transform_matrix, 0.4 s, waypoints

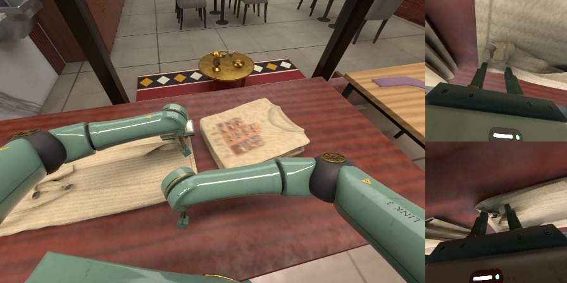R 376 125 19, 44 16 -88, -34 94 0, 37. L 569 200 19, 45 16 -88, -34 94 -1, 39. Base. Head 8 52. Camera 143 10 556, 61 9 -79, 14 -99 0
right matrix: -0.829 -0.342 0.442 0.376 -0.300 0.940 0.164 0.125 -0.472 0.003 -0.882 0.019; gripper: 0.037
left matrix: -0.826 -0.341 0.448 0.569 -0.303 0.940 0.157 0.200 -0.475 -0.006 -0.880 0.019; gripper: 0.039
base: 0.000 0.000 0.000
head: 0.139 0.907

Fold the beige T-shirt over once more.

right matrix: -0.828 -0.343 0.445 0.377 -0.304 0.939 0.158 0.125 -0.472 -0.004 -0.882 0.016; gripper: 0.032
left matrix: -0.829 -0.340 0.444 0.568 -0.302 0.940 0.156 0.200 -0.471 -0.005 -0.882 0.016; gripper: 0.034
head: 0.136 0.907
